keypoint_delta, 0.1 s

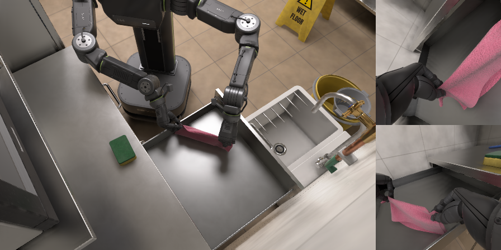R -35 1041 492, 72 68 -13, -23 6 -97, 0, tips 13 32 106, 19 41 105, 7 42 107, -8 36 47, -18 35 43. L 144 1044 426, 16 98 -8, 36 2 93, 0, tips 12 -31 105, 20 -40 105, 5 -39 106, -9 -36 48, -18 -35 44. Camera 1141, 0 90 43, 100 0 0

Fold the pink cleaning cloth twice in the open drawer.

R488517479506494494506492494t501521492i498492496m497489494r500499500l500499500 L482520476508499495507498495t501486495i498505498m500506497r500500500l500501500
